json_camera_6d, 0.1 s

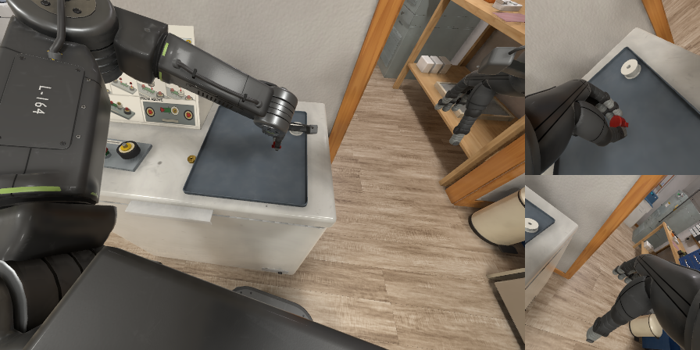R 336 -98 352, 0 59 81, 30 -77 57, 81, tips 13 -10 103, 18 89 104, 3 89 105, -11 90 102, -24 88 86. L 43 -93 563, 0 58 81, -6 81 -58, 14, tips 13 -22 105, 20 -48 105, 6 -49 106, -9 -36 47, -18 -35 43. Base. Camera 1319, 0 -59 -81
{"right": {"position": [0.336, -0.098, 0.352], "rotation": [-0.954, -0.242, 0.179, 0.301, -0.768, 0.565], "gripper": 0.081, "thumb": [0.013, -0.010, 0.103], "index": [0.018, 0.089, 0.104], "middle": [0.003, 0.089, 0.105], "ring": [-0.011, 0.090, 0.102], "little": [-0.024, 0.088, 0.086]}, "left": {"position": [0.043, -0.093, 0.563], "rotation": [0.998, 0.045, -0.034, -0.056, 0.811, -0.583], "gripper": 0.014, "thumb": [0.013, -0.022, 0.105], "index": [0.020, -0.048, 0.105], "middle": [0.006, -0.049, 0.106], "ring": [-0.009, -0.036, 0.047], "little": [-0.018, -0.035, 0.043]}, "base": [0.000, 0.000, 0.000]}

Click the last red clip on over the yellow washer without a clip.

{"right": {"position": [0.336, -0.098, 0.351], "rotation": [-0.954, -0.242, 0.180, 0.301, -0.768, 0.565], "gripper": 0.081, "thumb": [0.013, -0.010, 0.103], "index": [0.018, 0.089, 0.104], "middle": [0.003, 0.089, 0.105], "ring": [-0.011, 0.090, 0.102], "little": [-0.024, 0.088, 0.086]}, "left": {"position": [-0.045, -0.104, 0.549], "rotation": [0.987, 0.128, -0.095, -0.160, 0.795, -0.585], "gripper": 0.000, "thumb": [0.014, -0.043, 0.098], "index": [0.019, -0.043, 0.103], "middle": [0.005, -0.036, 0.099], "ring": [-0.009, -0.035, 0.047], "little": [-0.018, -0.035, 0.043]}, "base": [0.000, 0.000, 0.000]}
